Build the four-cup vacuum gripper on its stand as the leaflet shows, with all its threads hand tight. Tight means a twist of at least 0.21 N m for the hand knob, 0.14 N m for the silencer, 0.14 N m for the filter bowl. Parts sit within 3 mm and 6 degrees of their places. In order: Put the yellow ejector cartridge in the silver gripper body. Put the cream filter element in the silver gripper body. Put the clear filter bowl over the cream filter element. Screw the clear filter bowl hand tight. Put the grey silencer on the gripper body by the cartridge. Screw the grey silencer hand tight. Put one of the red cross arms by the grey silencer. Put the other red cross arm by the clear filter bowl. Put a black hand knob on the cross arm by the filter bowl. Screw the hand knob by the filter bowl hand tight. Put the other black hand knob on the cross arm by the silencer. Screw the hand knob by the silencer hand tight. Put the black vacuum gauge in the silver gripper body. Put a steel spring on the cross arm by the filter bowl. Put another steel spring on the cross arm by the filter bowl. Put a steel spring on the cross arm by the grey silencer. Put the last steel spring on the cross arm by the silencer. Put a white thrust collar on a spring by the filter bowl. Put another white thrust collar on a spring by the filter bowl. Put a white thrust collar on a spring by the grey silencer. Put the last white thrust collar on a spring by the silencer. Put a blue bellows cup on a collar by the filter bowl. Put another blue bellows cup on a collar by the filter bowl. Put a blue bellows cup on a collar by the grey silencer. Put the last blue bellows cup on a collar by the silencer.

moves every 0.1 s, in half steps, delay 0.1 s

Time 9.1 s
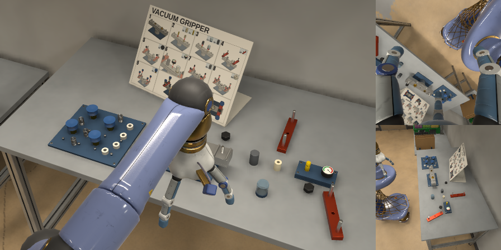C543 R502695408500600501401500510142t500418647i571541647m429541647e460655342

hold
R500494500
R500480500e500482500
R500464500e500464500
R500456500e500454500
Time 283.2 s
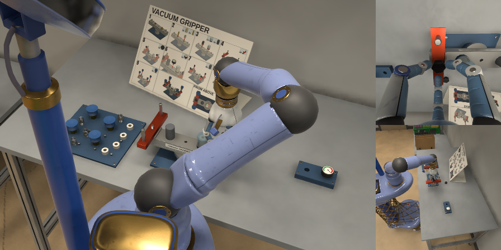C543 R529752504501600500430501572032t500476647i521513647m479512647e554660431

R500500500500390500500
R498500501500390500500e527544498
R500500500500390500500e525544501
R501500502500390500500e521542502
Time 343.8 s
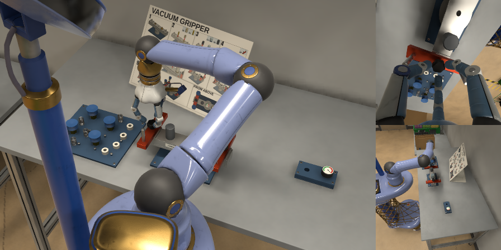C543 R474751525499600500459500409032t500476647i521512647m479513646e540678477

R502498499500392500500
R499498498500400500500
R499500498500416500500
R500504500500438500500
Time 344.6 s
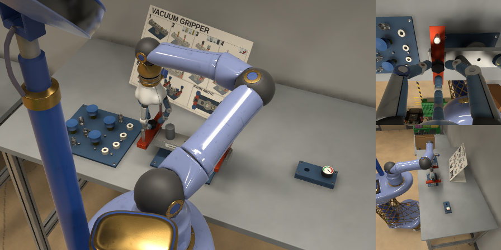C543 R475752523499600500562500421032t500476647i521512647m479513646e542683478

hold
hold
Rt500503500i497498500m502499500
Rt500506500i495497500m504498500
hold
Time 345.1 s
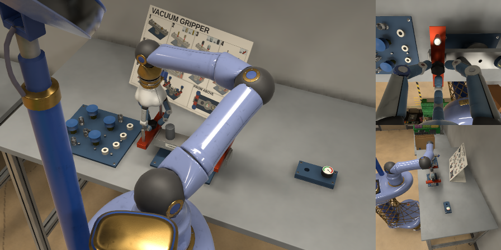C543 R475754523499600500562500421031t500476647i520512647m479512646e541682478

Rt500501499i495497499m504497500
Rt500500499i499500499m504497500
Rt500503499i498499499m501499500
Rt500508498i493496497m505497497
Rt500511496i489493495m509495495
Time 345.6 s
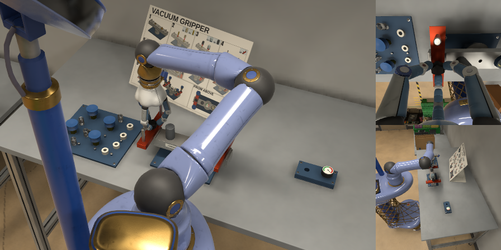C543 R475754523499600500562500421023t500480647i517510647m483510647e541682478

hold
hold
Ri490494495
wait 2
R500500500500510500500
R500500500500524500500
R500500500500546500500
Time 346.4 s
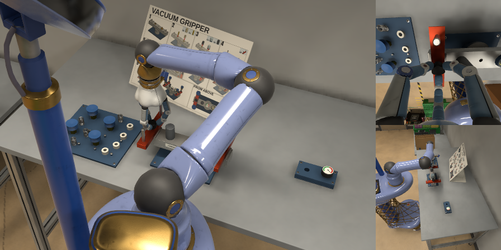C543 R475754524499600500558500418022t500481647i516509647m483510646e541682478

R500500500500568500500
R502500499500586500500
R502500499500596500500t500510496i488493494m510493495
R500500500500602500500t500511496i487493494m511492494e490474495
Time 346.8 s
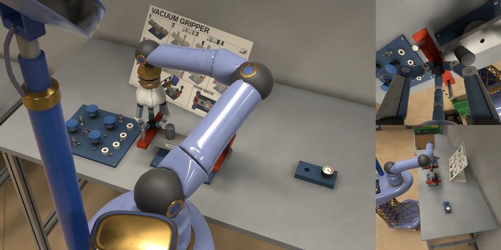C543 R474754524499600500509500400022t500481647i516509646m483510646e540678477

R500498500500602500500t500512495i486492493m513491493e488474495
R500500500500602500500e486472494
R500500500500602500500
R500498500500600500500
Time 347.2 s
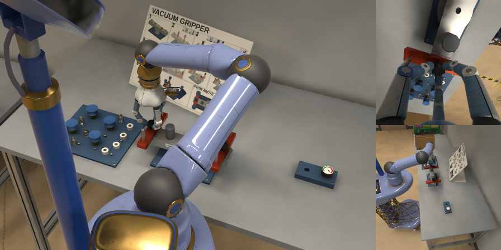C543 R474754525500600501439500421021t500481647i516509646m483510646e537672476

R500498500500602500500
R501500502500602500500
R502500501500602500500
R502498501500602500500
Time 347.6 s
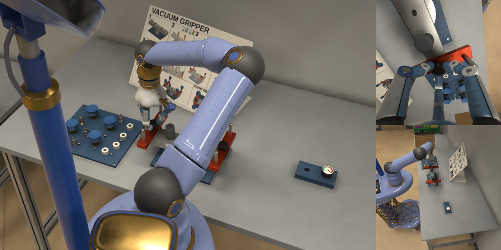C543 R474754526500600501401500483021t500481647i516509647m484511646e533665474

R502498499500602500500
R502500501500602500500
R502500501500602500500
R502500501500602500500
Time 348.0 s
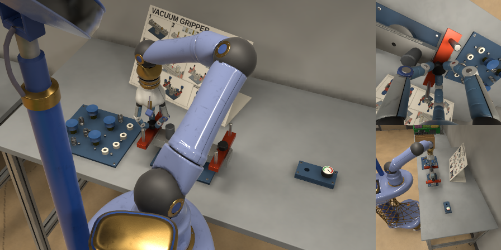C543 R475754526501600500416500555021t500482647i516509647m484511646e528658472

R502500499500602500500
R502500499500602500500
R502500499500602500500
R502500499500602500500e480484496
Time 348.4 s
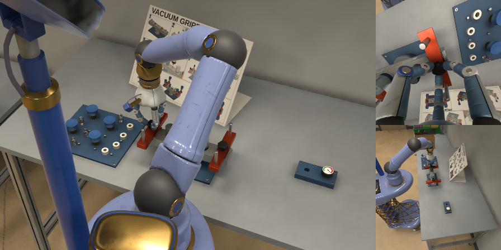C543 R476754526501600500476500597021t500482647i517509647m484511646e521652470

R502500499500602500500e489490497
R502500499500602500500e496496499
R502500499500604500500e502502499
R502500499500604500500e504504501
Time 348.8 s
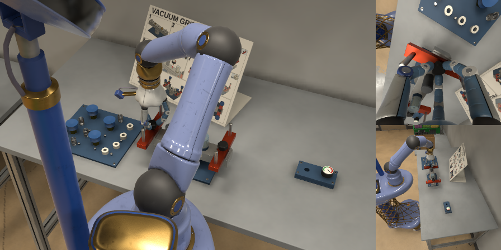C543 R477754525500600499548500588021t500481647i517509647m484510646e518649470

R502500499500600500500e498498501
R502502499500590500500t500511495i484493492m511491493e500500500
R501500498500578500500e498500501
R502500499500556500500e494498500
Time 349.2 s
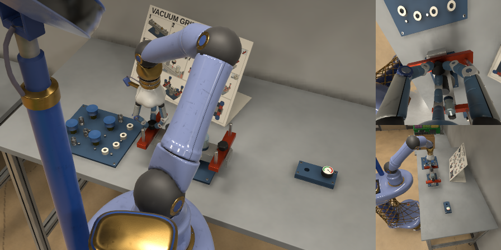C543 R476754524500600500593500536021t500481647i516509647m484510646e518649470

R500500500499536498500e498500501
R499500498499516498500
Rt500510496i487493494m510493495
R501500498500500500500t500509497i489494495m508494496
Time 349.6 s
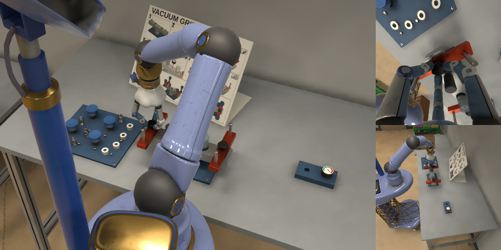C543 R476754524500600499599500514021t500481647i516509647m483510646e518649470

Rt500510496i487493494m510493495
Rt500508497i490495495m508495496
Rt500503499i496498499m503498499
Rt500500499i500501500m499500500
Rt500499500i501501500m499501500
Rt500498500i501501500m498501500
R500500500t500498500i502501500m498501500
Rt500497500i503502500m497502500
Rm499501500
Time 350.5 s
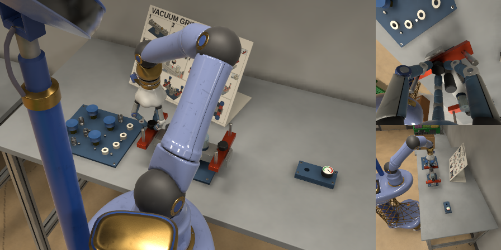C543 R476754524500600499599500514027t500477647i519510647m481511646e518649470

Rm499501500
hold
Rm499500500
R500492500
R498486501500498500500i500500499
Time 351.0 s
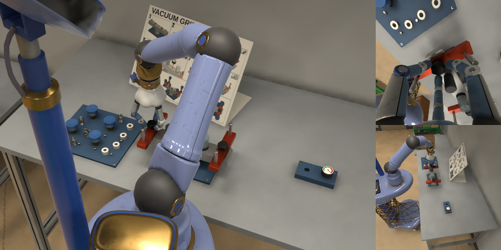C543 R476754524500600499599500514032t500476647i521512647m480512646e518649470

R500484500500488500500
R502488499500476500500
R502494499500452500500
R500498500500428500500
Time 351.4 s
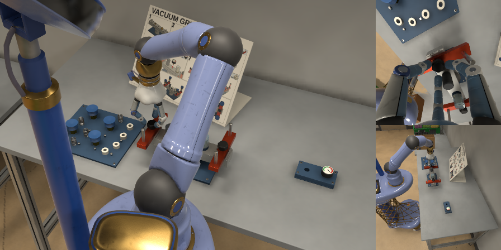C543 R477751524500600500596500527032t500476647i521512646m479512646e519649469

R500500500498408501500
R500500500498398501500
R500500500500392500500
R500500500500390500500
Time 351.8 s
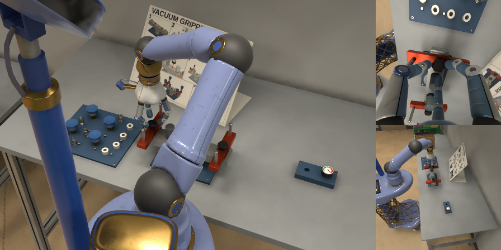C543 R477751525500600499558500582032t500476647i521512646m479512646e525654470

R500500500500390500500
R500500500500390500500
R500500500500390500500
R500500500500390500500
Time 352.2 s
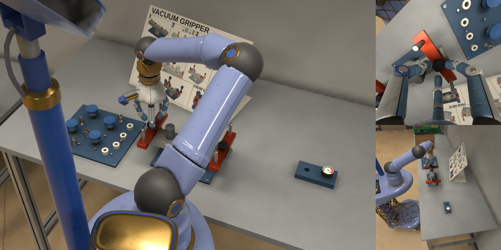C543 R476751526501600500481500598032t500476647i521512646m479512646e532661472

R500500500500390500500
R500500500500392500500e522540512
R500500500500390500500e521542513
R500500500499390498500e516538512
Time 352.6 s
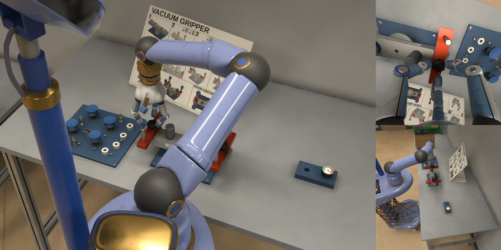C543 R475751526500600501416500554032t500476647i521512646m479512646e537669474

R500500500499390498500
R498500501500390500500
R500500500500390500500
R500500500500390500500e503510503
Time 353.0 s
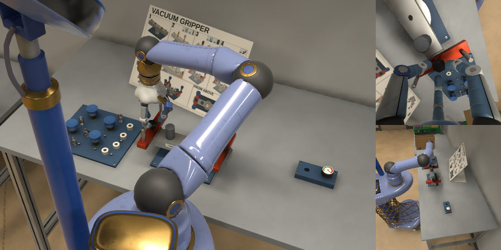C543 R474751526500600501403500477032t500476647i521512646m479512646e540676477

R500502500500392500500e502506501
R499500498500390500500e500498500
R499500498500390500500e499498498
R500500500502390499500e500502500
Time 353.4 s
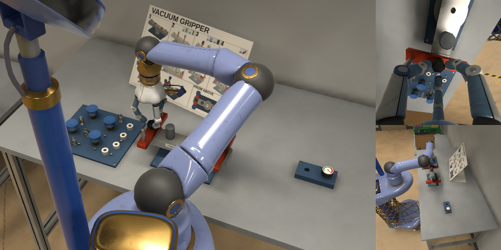C543 R474751525499600500450500414032t500476647i521512646m479512646e540678477

R500500500502390499500e499496498
R500498500500392500500
R500498500500400500500
R500500500500416500500
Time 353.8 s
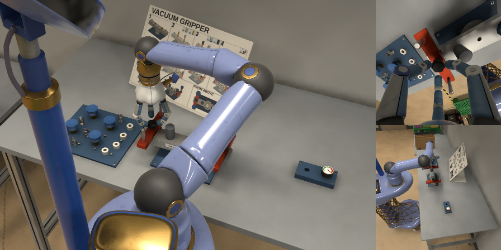C543 R474751524499600500526500403032t500476647i521512646m479512646e540678477

R499504498500440500500
R499508498500462500500
R500512500500482500500
R500516500e498496501
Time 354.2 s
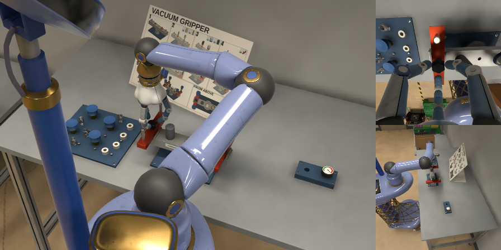C543 R475752523499600500561500421032t500476647i521512646m479512646e541682478

hold
hold
hold
Rt500506499i496498500m503498500
hold
